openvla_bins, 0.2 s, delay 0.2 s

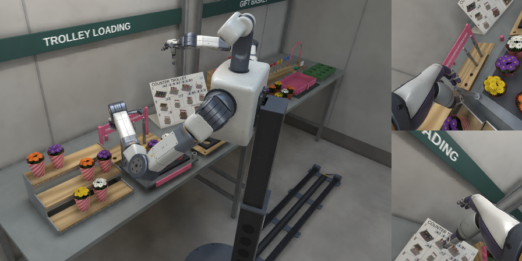R -158 -433 1888, -31 57 76, -54 -76 36, 96, tips 15 -12 123, 21 106 124, 4 106 125, -13 107 122, -28 104 102. L -364 21 1605, -5 85 53, 28 52 -81, 30, tips 15 -24 124, 24 -69 126, 6 -70 125, -10 -40 66, -21 -39 60. Base. Camera 1132, 6 -85 -53

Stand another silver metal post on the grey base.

128 128 128 128 128 128 255 128 128 128 128 128 128 128 128 128 128 128 128 128 128 128 105 121 118 129 122 124 80 128 128 128 128 128 128 128 128 128 128 128 128 128 128 128 128 128 128
